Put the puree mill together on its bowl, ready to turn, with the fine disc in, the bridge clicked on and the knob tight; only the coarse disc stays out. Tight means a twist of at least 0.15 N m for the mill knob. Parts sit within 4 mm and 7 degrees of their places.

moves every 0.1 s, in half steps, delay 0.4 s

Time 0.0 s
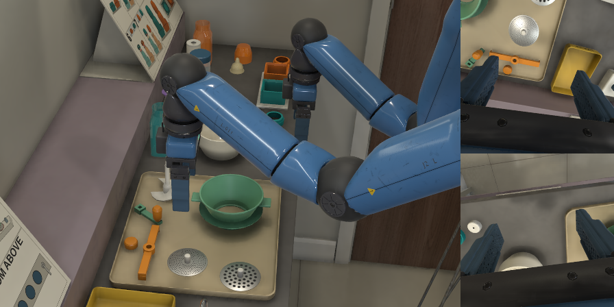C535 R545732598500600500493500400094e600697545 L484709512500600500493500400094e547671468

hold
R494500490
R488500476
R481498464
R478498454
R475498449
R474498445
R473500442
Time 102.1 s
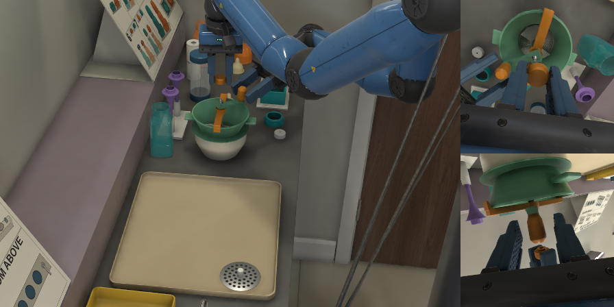C535 R511726626426535442562500421042e602697596 L500713619500600500400500500027e542670554

R498500499500500500482 L500506500
L500512500
L501516498
L501520498
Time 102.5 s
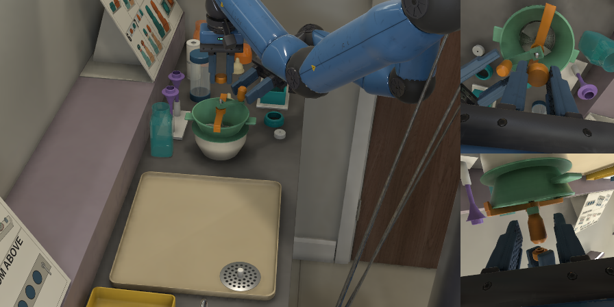C535 R511726626426535442562500421042e602697596 L500713620500600500400500500027e542670554

L501522498
L502522499
L502520501
R500500500 L502518501
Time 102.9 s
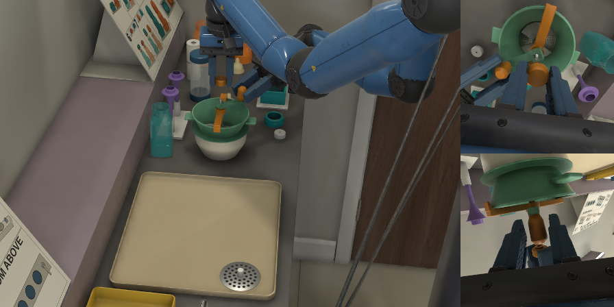C535 R511726626426535442562500421024e602697596 L500716620500600500400500500027e542670553

L501516498
L500514500
hold
L500500500
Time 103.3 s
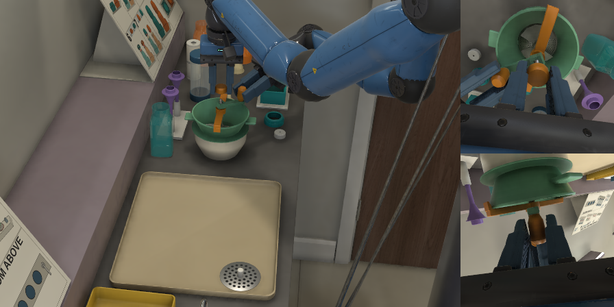C535 R511726626426535442562500421024e602697596 L500721620500600500400500500027e543671553

hold
L501500498
hold
L500502500
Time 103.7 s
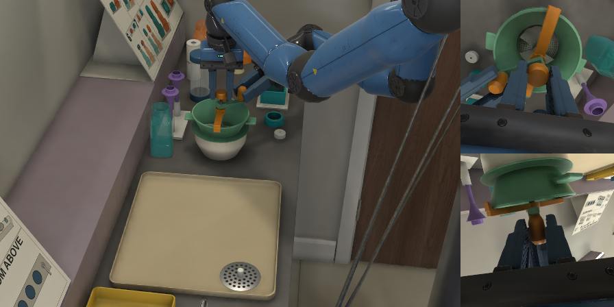C535 R511726626426535442562500421024e602697596 L500724620500600500400500500027e543672553

L500502500
L502502501
L500504500
hold
L500502500
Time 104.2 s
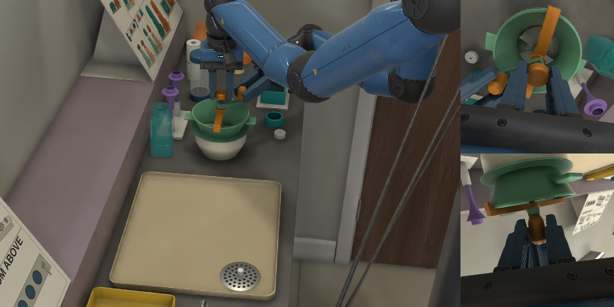C535 R511726626426535442562500421024e602697596 L500724620500600500400500500027e543672552

hold
L502502501
L500502500
L500502500
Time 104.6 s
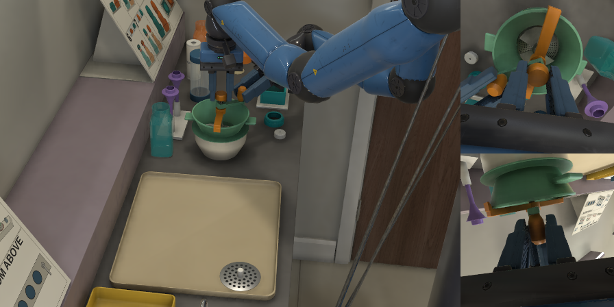C535 R511726626426535442562500421024e602697596 L500725620500600500400500500027e543672552

L500502500
hold
L500502500
hold
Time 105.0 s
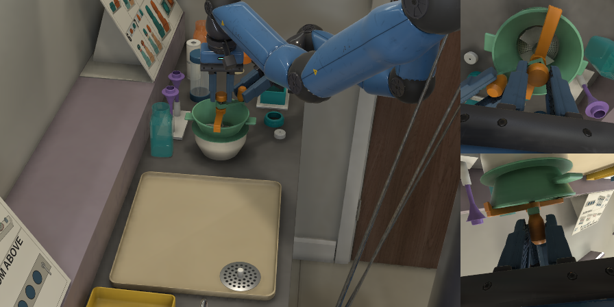C535 R511726626426535442562500421024e602697596 L500725620500600500400500500027e543672552

L500502500
hold
L502502501
L502502501
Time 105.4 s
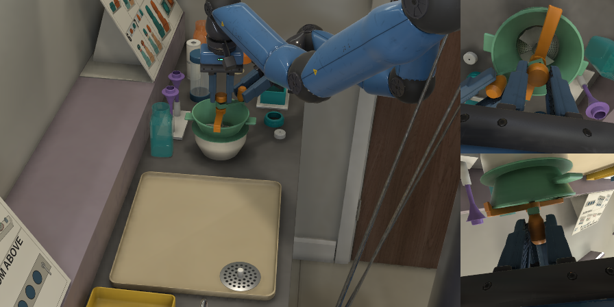C535 R511726626426535442562500421024e602697596 L500726620500600500400500500027e543672552

hold
L501504498
hold
L500500500
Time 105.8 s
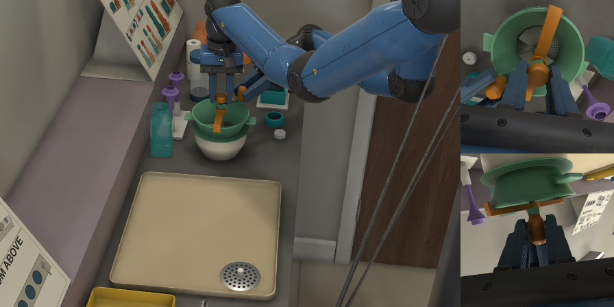C535 R511726626426535442562500421024e602697596 L500726620500600500400500500027e543672552

hold
hold
hold
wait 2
L500500500500504500506
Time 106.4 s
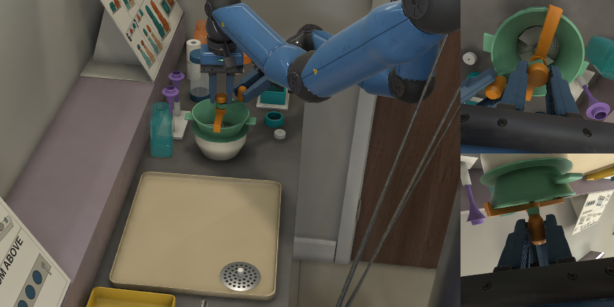C535 R511726626426535442562500421024e602697596 L500726620500600500400500500027e543672553

L501500498500528500500
L501502498500554500500
L500502500500564500500
L500502500500566500500
L500502500500566500500
L500502500500566500500
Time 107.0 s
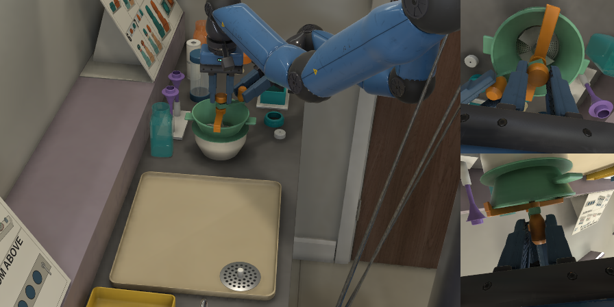C535 R511726626426535442562500421024e602697596 L500726620500600500400500509027e543672552

L500502500500568500500
L500502500500566500500
L500502500500566500500
L500502500500566500500
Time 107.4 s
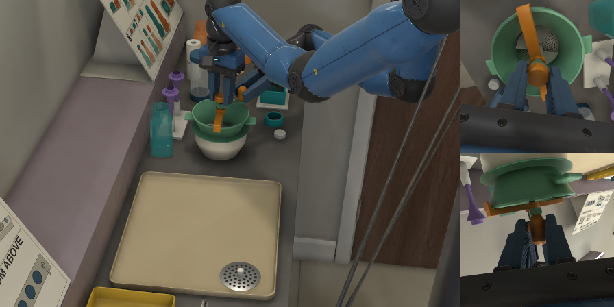C535 R511726626426535442562500421024e602697596 L500726620500600500417500556027e543672553

L500502500500566500500
L500502500500566500500
L500502500502566501500
L499502502502566501500
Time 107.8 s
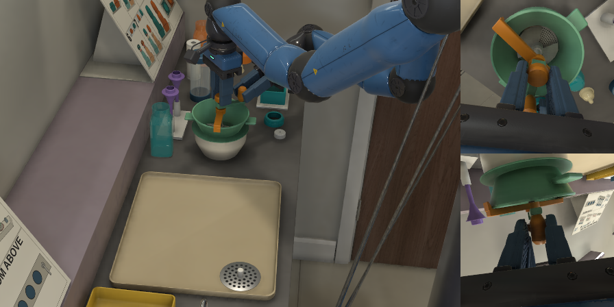C535 R511726626426535442562500421024e602697596 L500726620500600500455500589027e543672553

L499500502500566500500
L499502502500566500500
L499502502500566500500
L500502500502562501500
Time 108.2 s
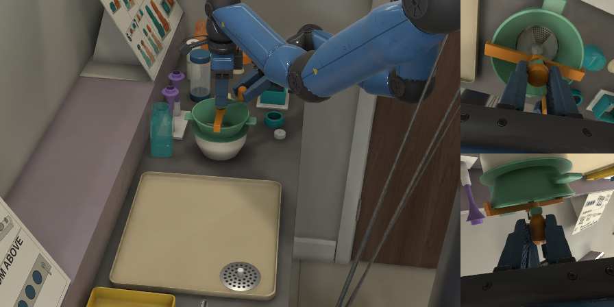C535 R511726626426535442562500421024e602697596 L500726620500600500505500600027e543672552

L500502500502538501500
hold
L499502502500502500500
hold
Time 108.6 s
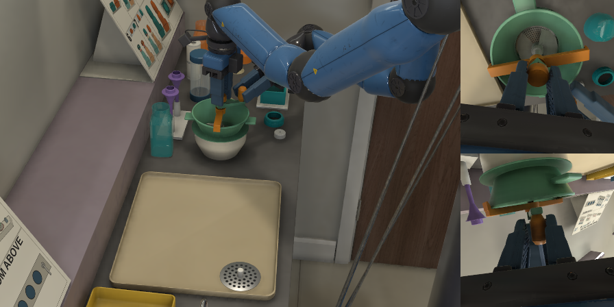C535 R511726626426535442562500421024e602697596 L500726620501600500553500585027e543671553

hold
L500500500500500500500
hold
hold
